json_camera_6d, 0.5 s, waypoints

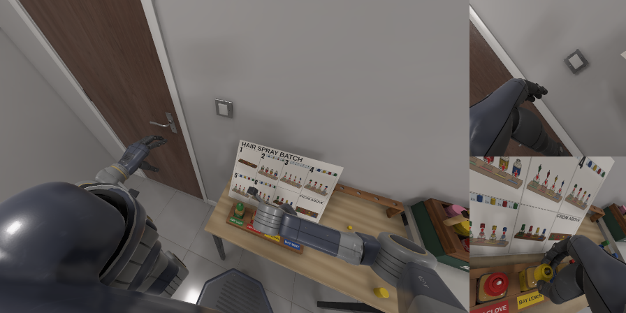R 168 248 613, -4 67 74, 86 -36 37, 22, tips 15 29 124, 23 67 125, 6 65 124, -10 43 56, -22 42 51. L -286 -5 597, 27 -1 96, -27 96 9, 96, tips 15 12 123, 21 -106 124, 4 -106 125, -13 -107 122, -28 -104 102. Base. Camera 732, 0 -67 -74
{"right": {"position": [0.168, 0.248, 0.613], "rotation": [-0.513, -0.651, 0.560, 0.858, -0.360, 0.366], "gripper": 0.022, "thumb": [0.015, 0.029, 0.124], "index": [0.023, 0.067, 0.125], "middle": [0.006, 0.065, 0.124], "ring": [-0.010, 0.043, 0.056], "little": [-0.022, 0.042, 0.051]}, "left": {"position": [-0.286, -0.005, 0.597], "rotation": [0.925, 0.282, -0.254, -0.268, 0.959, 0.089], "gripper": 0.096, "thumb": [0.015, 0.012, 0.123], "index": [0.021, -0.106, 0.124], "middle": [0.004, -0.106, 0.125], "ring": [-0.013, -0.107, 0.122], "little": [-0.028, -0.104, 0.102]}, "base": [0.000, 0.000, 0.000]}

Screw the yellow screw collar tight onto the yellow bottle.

{"right": {"position": [0.169, 0.248, 0.613], "rotation": [-0.705, -0.539, 0.460, 0.708, -0.502, 0.496], "gripper": 0.028, "thumb": [0.016, 0.026, 0.124], "index": [0.023, 0.071, 0.125], "middle": [0.006, 0.069, 0.124], "ring": [-0.010, 0.043, 0.056], "little": [-0.021, 0.042, 0.052]}, "left": {"position": [-0.287, -0.005, 0.597], "rotation": [0.925, 0.283, -0.254, -0.269, 0.959, 0.089], "gripper": 0.096, "thumb": [0.015, 0.012, 0.123], "index": [0.021, -0.106, 0.124], "middle": [0.004, -0.106, 0.125], "ring": [-0.013, -0.107, 0.122], "little": [-0.028, -0.104, 0.102]}, "base": [0.000, 0.001, 0.000]}
